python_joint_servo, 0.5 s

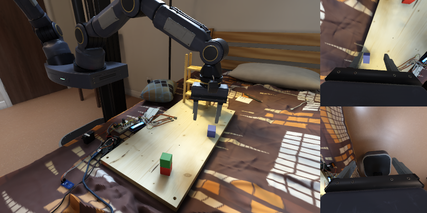R joints -44 41 -14 88 -8 64 36, 445 23 304, 0 0 -100, 0 -100 0, 110. L joints 86 50 -7 47 6 63 -74, 73 799 123, 0 0 -100, 30 -95 0, 62. Torso joints 405. Camera 578 958 425, -73 -51 -45, -57 82 -1
right.servo_j([-0.765, 0.713, -0.251, 1.530, -0.147, 1.109, 0.637])
right.gripper.move(0.110)
left.servo_j([1.501, 0.873, -0.122, 0.822, 0.107, 1.099, -1.286])
left.gripper.move(0.062)
torso.move(0.405)

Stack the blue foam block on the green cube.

left.servo_j([1.618, 0.990, -0.101, 0.689, 0.132, 1.117, -1.380])
